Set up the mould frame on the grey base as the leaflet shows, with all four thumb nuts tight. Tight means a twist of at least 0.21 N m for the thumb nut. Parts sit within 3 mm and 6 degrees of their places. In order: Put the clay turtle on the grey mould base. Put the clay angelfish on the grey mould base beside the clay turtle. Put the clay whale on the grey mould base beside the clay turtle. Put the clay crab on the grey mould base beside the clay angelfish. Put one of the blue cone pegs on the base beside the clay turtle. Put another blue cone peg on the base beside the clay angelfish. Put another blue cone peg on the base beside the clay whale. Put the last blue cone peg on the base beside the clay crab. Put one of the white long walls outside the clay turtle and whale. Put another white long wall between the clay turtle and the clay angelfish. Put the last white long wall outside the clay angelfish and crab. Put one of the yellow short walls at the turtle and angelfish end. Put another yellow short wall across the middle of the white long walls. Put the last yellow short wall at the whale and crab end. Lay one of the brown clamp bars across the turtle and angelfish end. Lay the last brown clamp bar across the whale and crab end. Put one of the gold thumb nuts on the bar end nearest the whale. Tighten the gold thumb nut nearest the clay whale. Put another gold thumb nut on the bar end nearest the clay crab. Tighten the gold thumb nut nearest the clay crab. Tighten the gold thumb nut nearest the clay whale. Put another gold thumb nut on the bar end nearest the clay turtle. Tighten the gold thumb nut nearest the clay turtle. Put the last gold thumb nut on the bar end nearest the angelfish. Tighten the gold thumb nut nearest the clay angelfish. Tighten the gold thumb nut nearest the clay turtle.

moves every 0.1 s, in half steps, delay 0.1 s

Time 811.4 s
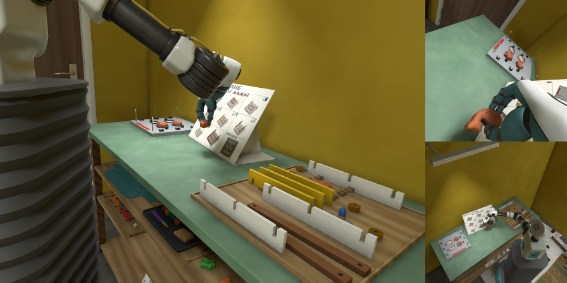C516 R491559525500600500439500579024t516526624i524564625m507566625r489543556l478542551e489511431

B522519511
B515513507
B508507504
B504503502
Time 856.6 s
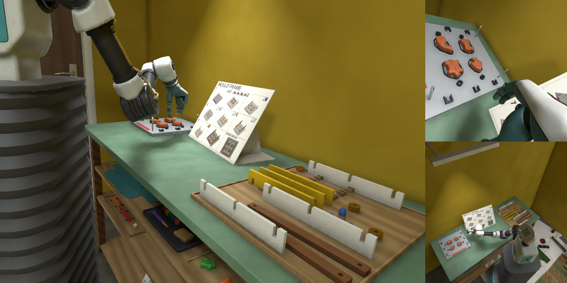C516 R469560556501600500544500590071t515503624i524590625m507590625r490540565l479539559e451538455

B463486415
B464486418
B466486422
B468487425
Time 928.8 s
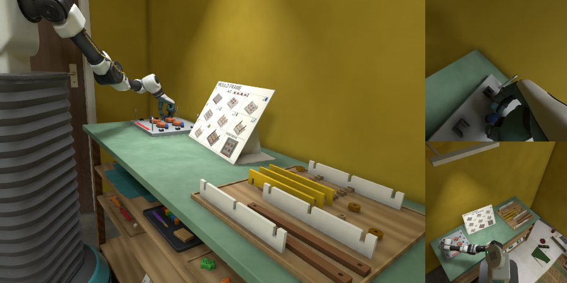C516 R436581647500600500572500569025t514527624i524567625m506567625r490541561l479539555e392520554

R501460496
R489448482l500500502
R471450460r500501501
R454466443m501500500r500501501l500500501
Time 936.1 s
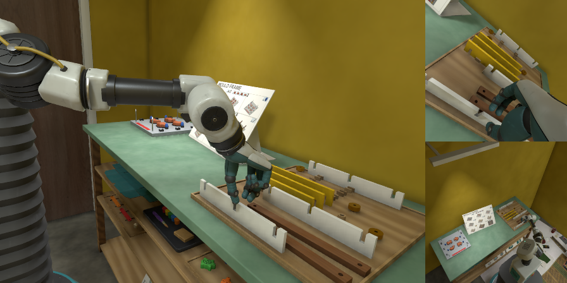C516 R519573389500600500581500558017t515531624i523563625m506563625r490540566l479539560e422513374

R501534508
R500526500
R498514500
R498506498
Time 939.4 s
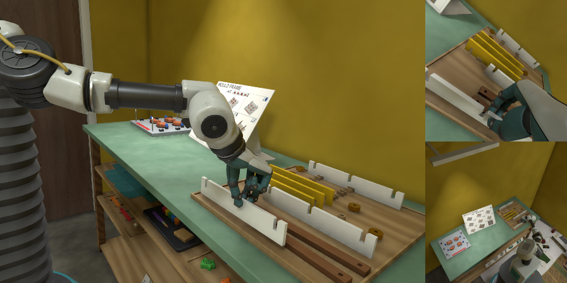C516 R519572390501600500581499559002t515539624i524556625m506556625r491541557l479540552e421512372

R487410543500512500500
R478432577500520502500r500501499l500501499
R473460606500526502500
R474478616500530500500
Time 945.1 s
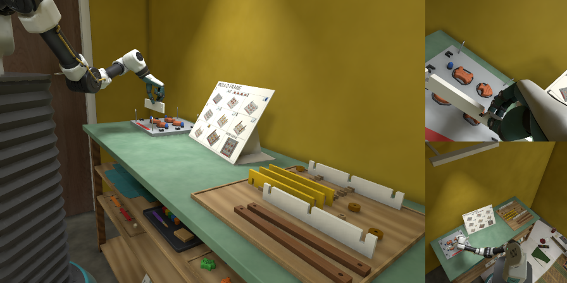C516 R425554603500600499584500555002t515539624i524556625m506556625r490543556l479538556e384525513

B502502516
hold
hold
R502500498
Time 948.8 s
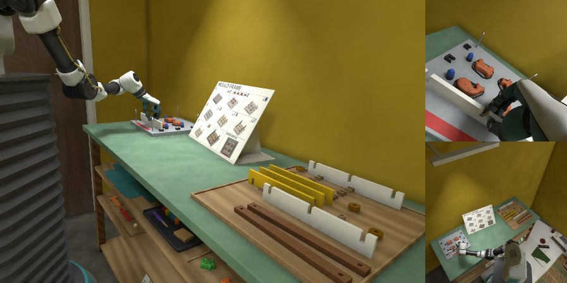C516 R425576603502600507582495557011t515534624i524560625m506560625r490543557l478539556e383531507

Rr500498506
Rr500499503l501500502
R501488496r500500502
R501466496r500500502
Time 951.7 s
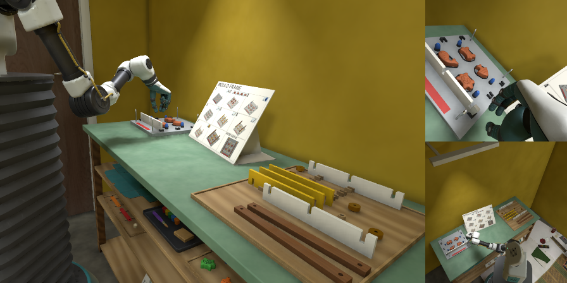C516 R451559563500600503565498576017t515531624i524563625m506563625r490540566l479539560e409540471

B488463432
B486461426
B485458420
B484457419
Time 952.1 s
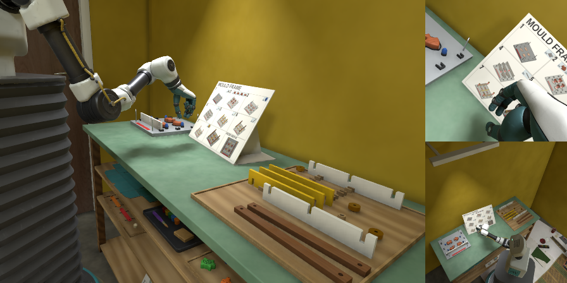C516 R480559533500600503578498563017t515531624i524563625m506563625r490540566l479539560e424540447

R498502498 B484456419
B484457423
B487462429
B488466435
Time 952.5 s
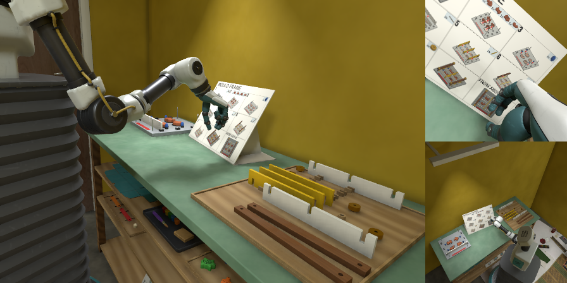C516 R509559487500600504590498544017t515531624i524563625m506563625r490540566l479539560e433541420

B490471444
B492477456
B495483467
B497490481
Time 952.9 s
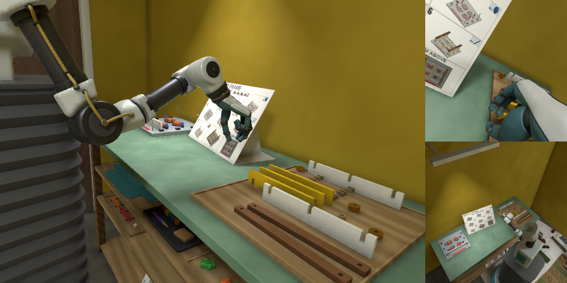C516 R521559455501600504595498530017t515531624i524563625m506563625r490540566l479539560e436541401

hold
hold
hold
hold
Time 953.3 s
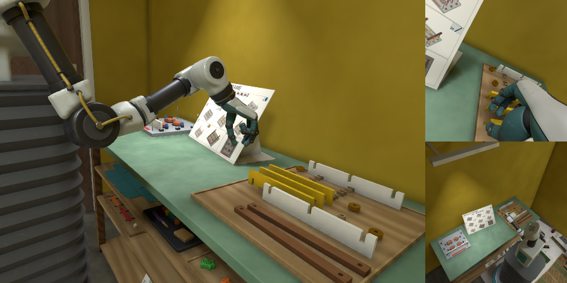C516 R522559450501600503596498528017t515531624i524563625m506563625r490540566l479539560e436541399

hold
hold
hold
R513500478500496500500
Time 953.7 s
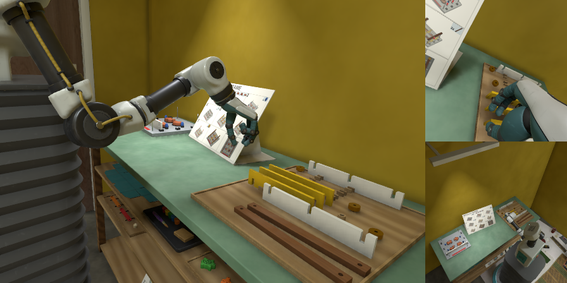C516 R522559450501600503596498528017t515531624i524563625m506563625r490540566l479539560e437541399

R529500453500492500500
R547500426498488500500
R555502414498486500500
R560502407498484500500
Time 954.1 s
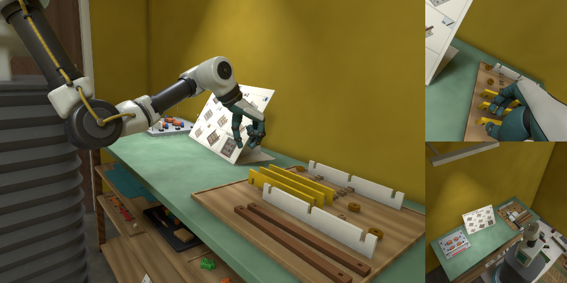C516 R531559438501600502594498535017t515531624i524563625m506563625r490540566l479539560e445536383

R560500407500484500500
R560500405498484500500
R560500405498484500500
R560500405498484500500
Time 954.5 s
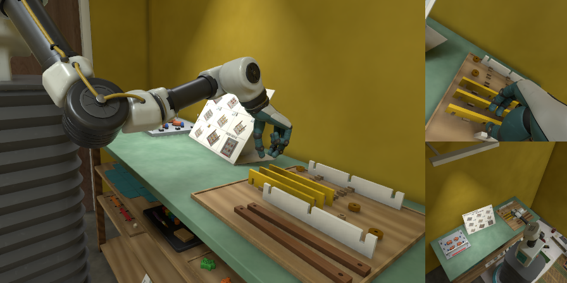C516 R541559421500600501590499544017t515531624i524563625m506563625r490540566l479539560e454523364

R558500408500486498500
R560506407500486498500
R558514409498486498500
R554534418498486500500
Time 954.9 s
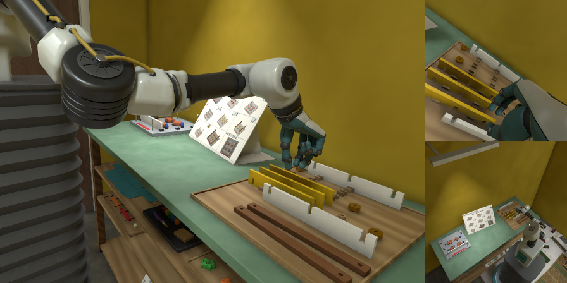C516 R555560400500600501584500554017t515531624i524563625m506563625r490540566l479539560e460513357

R545552430498488500500
R527562455500492500500
R511556480
R501536496498498498500
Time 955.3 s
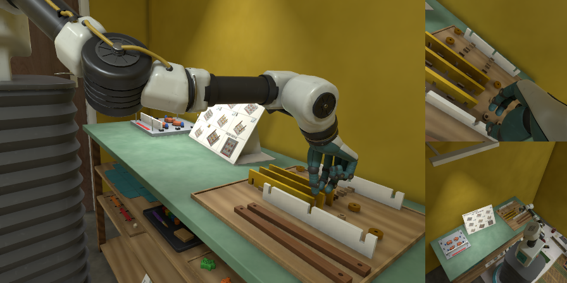C516 R561570390499600501581500559017t515531624i524563625m506563625r490540566l479539560e465512364

hold
hold
hold
hold
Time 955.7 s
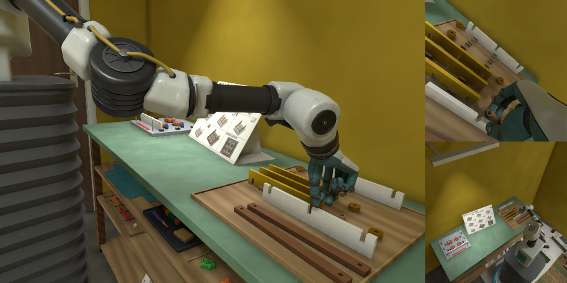C516 R562573390500600500580500560017t515531624i524563625m506563625r490540566l479539560e465513365

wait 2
R497500505
R495500505
R495500505
hold
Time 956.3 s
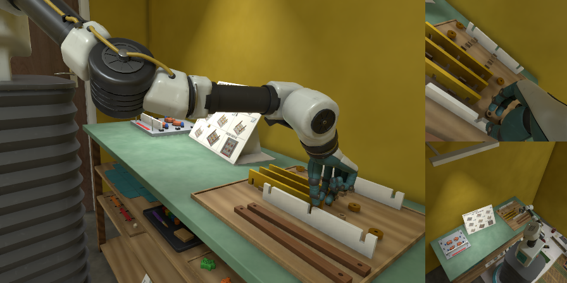C516 R561573390500600500580500560017t515531624i524563625m506563625r490540566l479539560e464513365

hold
R498502500
R497514494502502500500
R494528489
R494534491
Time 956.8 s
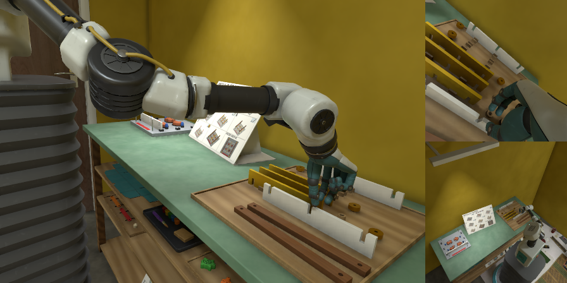C516 R561575389500600501581500559017t515531624i524563625m506563625r490540566l479539560e464514365

R495528497
R498516502
hold
hold
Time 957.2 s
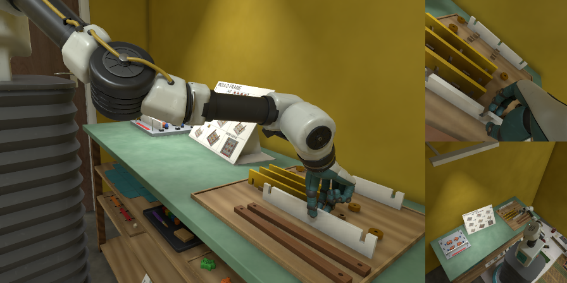C516 R561579389500600501581500559017t515531624i524563625m506563625r490540566l479539560e464514367

hold
hold
hold
R500498498
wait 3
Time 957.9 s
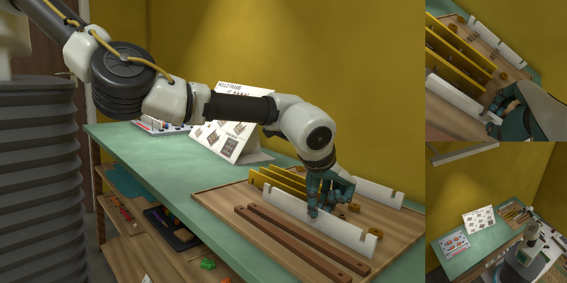C516 R561578388500600501581500559017t515531624i524563625m506563625r490540566l479539560e464514367

Rt500504500i500495500m500496500
hold
Rt500504500i500495500m500496500
Rt500504500i500495500m500496500
Ri500495500m500496500
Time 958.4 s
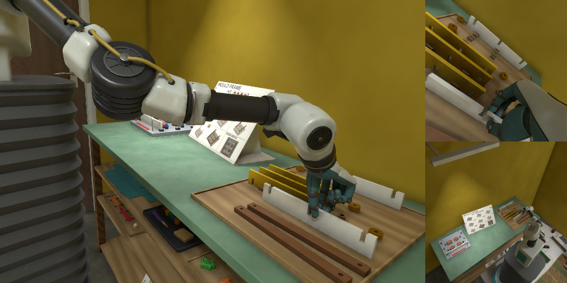C516 R561578388500600501581500559008t515535624i524558626m506559625r490540566l479539560e464514367

Rt500504500m500495500
Rt500499500i499500499m500495500
Rt501509497i498494498m500497498r500500499l500500499
Rt502519493i498490497m500494496r500500497l500500497
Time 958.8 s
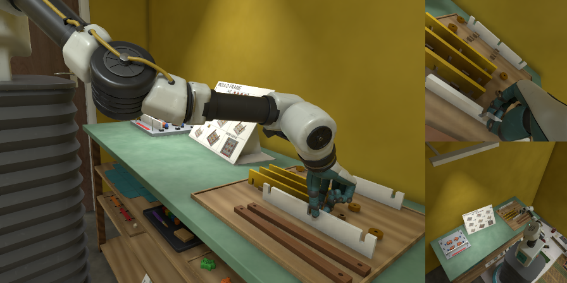C516 R561578388500600501581500559005t515534625i524555625m506555626r490540566l479539560e464514367

Rt503527489i497487495m499491494l501500497
Rr500500497
Ri497486494m499489494r500500497l501501498
R498488500l500500498
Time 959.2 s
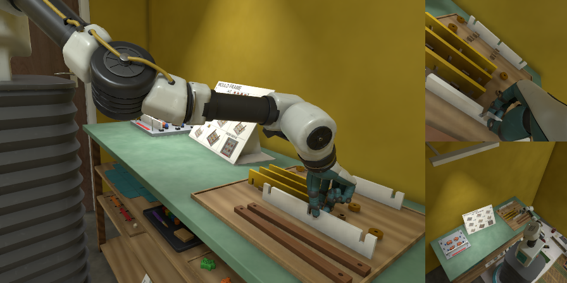C516 R561578388500600501581500559002t515537624i523554626m506555625r490540562l479540556e464514367

R498466500r500500497l500500498
R496436503r500500497l500500498
R493416507500502500500
R484412525500506500500r499501498l500501498
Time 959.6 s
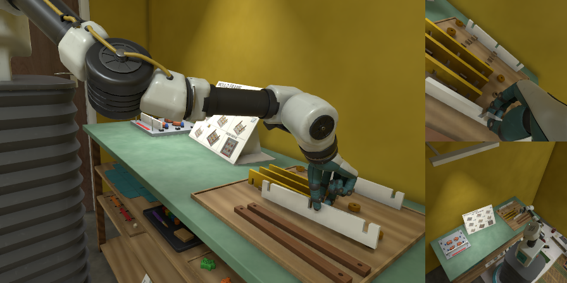C516 R561570389500600500581500559002t515537624i524554626m507555625r491540559l479540554e463511360

R468430554500510500500
R452454581500514500500
R446476592500516500500r500501499l500501499
R444490594500518502500
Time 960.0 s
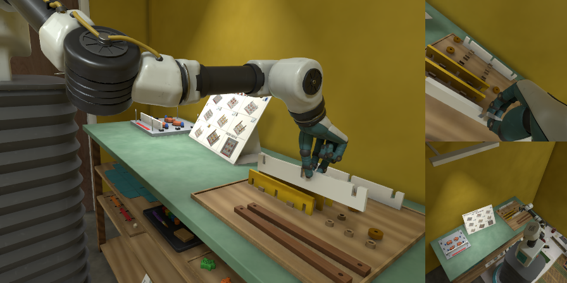C516 R554557400501600500585499552002t515537624i524554626m507555625r490541558l479541552e459512355

R444498594500518502500
R443498596500520500500r500501499
R443500596500518500500
R443500598500518500500
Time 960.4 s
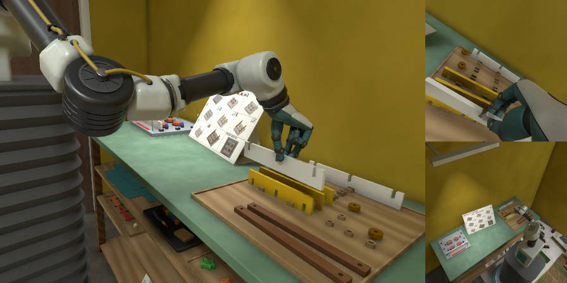C516 R542557421501600500592500539002t515537624i524554626m507555625r490542556l478542551e454525367

R443500598500518500500
R443500596500518500500
R444500594500518500500
R451502583500516502500
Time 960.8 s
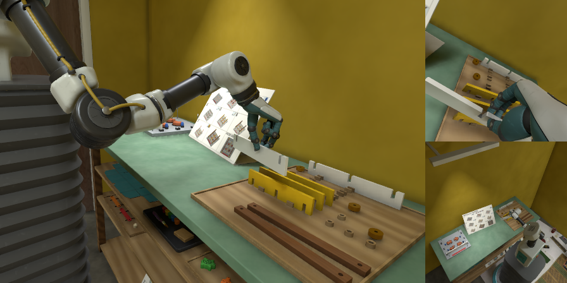C516 R532556437501600500596499529002t515537624i524554626m507555625r490542556l478542551e445536390

R460502565500512502500
R473502543498508500500
hold
hold
